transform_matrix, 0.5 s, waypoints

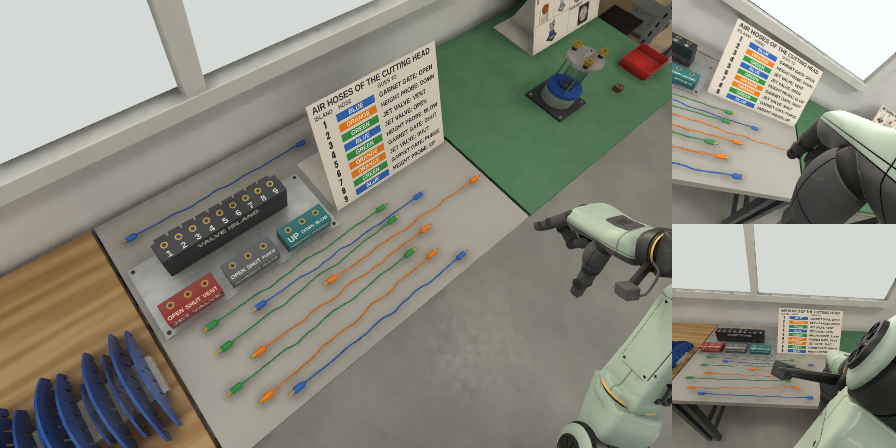R 665 -263 306, 0 0 -100, 100 0 0, 81, tips 20 -13 147, 20 121 150, 8 53 90, -13 48 80. Base. Camera 506 258 948, 43 -19 -88, -27 -96 7
matrix: 0.000 1.000 -0.001 0.665 1.000 0.000 0.000 -0.263 0.000 -0.001 -1.000 0.306; gripper: 0.081; thumb: 0.020 -0.013 0.147; index: 0.020 0.121 0.150; middle: 0.008 0.053 0.090; ring: -0.013 0.048 0.080
base: 0.000 0.000 0.000

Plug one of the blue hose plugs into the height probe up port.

matrix: 0.000 1.000 0.000 0.664 1.000 0.000 -0.001 -0.263 -0.001 0.000 -1.000 0.306; thumb: 0.019 -0.013 0.148; index: 0.020 0.125 0.148
base: 0.050 0.000 0.005
